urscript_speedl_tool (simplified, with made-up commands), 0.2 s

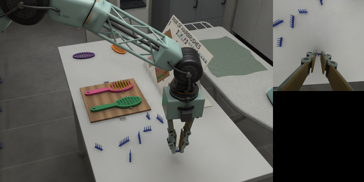R 156 833 783, 1 100 0, 99 -1 12, 17. Base. Camera 1779, 1 60 80, 100 -1 0

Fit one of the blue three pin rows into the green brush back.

speedl(in_tool([0.120, -0.036, -0.088, 0.01, 0.02, 0.45]), a=5)
rq_move(254)
set_base([0.000, 0.000, 0.00])
